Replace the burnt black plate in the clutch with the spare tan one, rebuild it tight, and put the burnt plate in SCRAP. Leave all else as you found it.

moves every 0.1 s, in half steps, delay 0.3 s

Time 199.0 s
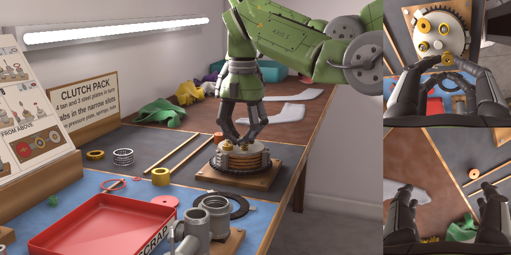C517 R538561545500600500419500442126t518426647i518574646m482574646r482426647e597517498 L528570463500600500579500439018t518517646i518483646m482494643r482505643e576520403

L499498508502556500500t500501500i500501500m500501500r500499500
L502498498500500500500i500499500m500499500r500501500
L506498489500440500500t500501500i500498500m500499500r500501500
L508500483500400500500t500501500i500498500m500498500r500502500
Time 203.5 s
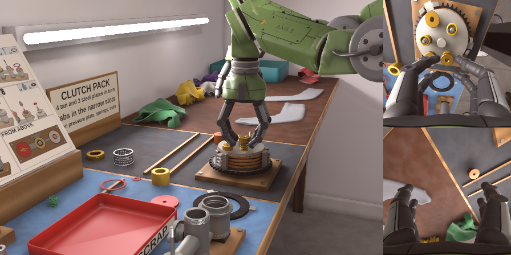C517 R538561545500600500419500442126t518426647i518574646m482574646r482426647e597517498 L531570462500600500600500493027t519522647i518479646m482479647r482521646e577514401

L515500508500384500500t500495500i500504500m500505500r500495500e502500500
L515498510500394500500i500504500e500498502
L509498507500428500500t499500500i500504500m500505500r500495500
L504498503500474500500t500496498i500505498m500505498r500496498
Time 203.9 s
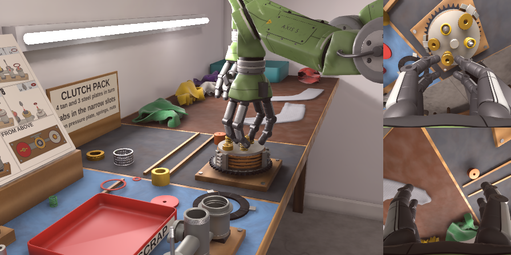C517 R538561545500600500419500442126t518426647i518574646m482574646r482426647e597517498 L534570463500600500580500560024t519520647i518480646m482480647r482520646e578515401

L497500493500538500500t500490496i500514495m500512495r500488495
L494500487500588500500t500484493i500522490m500519491r500481491
L488498486502610500500i500522490
L485498490502614500500t500484494i500523490m500511495r500489495
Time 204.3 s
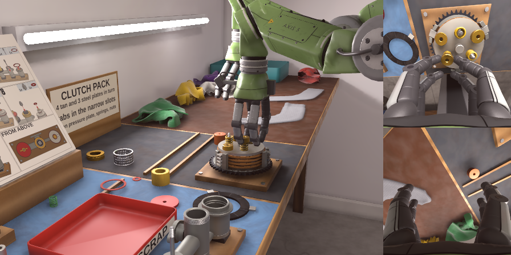C517 R538561545500600500419500442126t518426647i518574646m482574646r482426647e597517498 L535570464500600500558500582019t518517646i518482646m482488645r482512644e578514401

L485498494500616500500
L484498498500616500500
L484498500500614500500
L485498504500614500500
